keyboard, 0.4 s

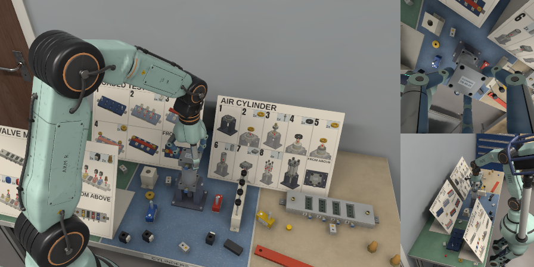R -32 770 750, 0 100 -1, 97 0 -23, 62, tips 0 -37 146, 35 21 146, -34 21 146. Base. Camera 979, 0 67 74, 100 0 0

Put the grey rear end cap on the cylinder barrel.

> a3 f4 w1 x15 middle -1 0 0
